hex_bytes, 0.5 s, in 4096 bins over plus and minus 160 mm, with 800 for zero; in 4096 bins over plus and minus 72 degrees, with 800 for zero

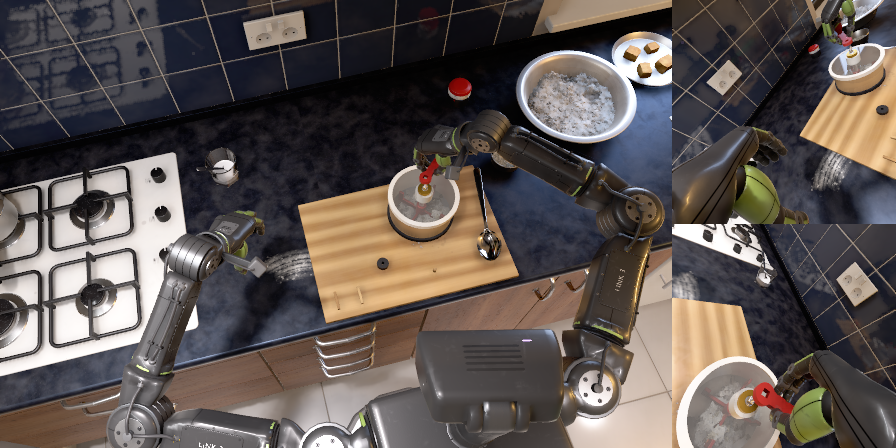R 169 1083 682, 6 100 0, -82 5 56, 13, tips 16 32 124, 24 61 125, 6 60 125, -10 42 56, -22 42 51. L -218 1024 461, 4 100 2, -28 3 -96, 73, tips 15 -2 125, 21 -90 125, 4 -91 125, -13 -91 121, -28 -90 109. Base. Camera 1263, -4 89 45, 100 4 0

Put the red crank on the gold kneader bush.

7FB7E38D57B67FC7F4FEC8008008008008008008008008008008008008008008008047FE7FF8008008003DF800800800800800800800800800800800800800800800800800800
